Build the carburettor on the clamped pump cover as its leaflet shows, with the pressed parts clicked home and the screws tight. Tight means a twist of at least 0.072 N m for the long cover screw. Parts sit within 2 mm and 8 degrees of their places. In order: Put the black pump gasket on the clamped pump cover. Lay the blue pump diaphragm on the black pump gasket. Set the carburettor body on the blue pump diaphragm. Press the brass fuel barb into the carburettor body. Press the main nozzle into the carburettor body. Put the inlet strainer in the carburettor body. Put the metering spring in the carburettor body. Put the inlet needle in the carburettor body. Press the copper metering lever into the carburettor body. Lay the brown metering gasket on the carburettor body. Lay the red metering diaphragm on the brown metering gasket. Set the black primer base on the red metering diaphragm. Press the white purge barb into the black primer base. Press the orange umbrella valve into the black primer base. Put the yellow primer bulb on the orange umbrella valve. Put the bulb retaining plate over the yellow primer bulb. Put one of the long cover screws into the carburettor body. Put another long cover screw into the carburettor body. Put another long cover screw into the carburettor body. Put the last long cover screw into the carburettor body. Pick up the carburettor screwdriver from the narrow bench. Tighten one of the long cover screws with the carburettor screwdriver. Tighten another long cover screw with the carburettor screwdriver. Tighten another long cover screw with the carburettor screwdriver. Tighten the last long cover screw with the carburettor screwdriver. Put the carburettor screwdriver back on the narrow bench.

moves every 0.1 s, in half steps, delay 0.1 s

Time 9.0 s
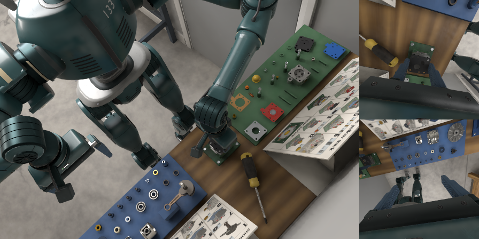C564 R421650290500600500427500432110e356627268 L491708323500600500431500573049e524642390

L500502500
hold
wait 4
L500502502
L500506504
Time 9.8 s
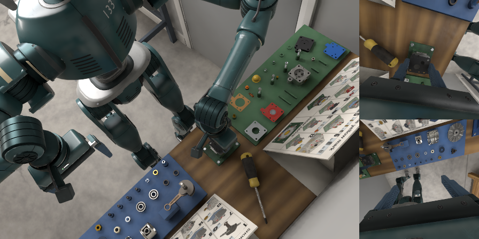C564 R421650290500600500427500432110e356627268 L491709323500600500431500573049e524643390

L500510504
L500514502
L500516502
L500514500
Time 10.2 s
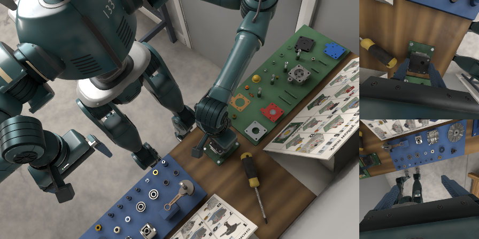C564 R421650290500600500427500432110e356627268 L491712324500600500431500573049e524644390

L500510500
hold
hold
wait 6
L500500500500500500514
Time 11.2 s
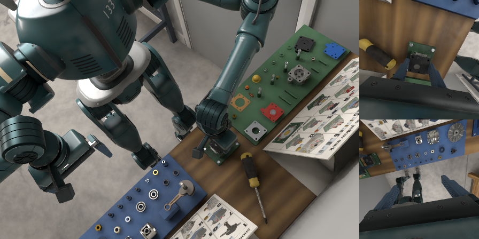C564 R421650290500600500427500432110e356627268 L491713324500600500431500573049e523645390

L500500500500500500513
hold
hold
L500498500
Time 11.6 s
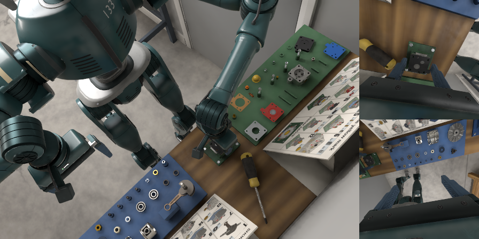C564 R421650290500600500427500432110e356627268 L491713324500600500431500573062e523645390

L500494500
L504480501
L509462507
L525454521
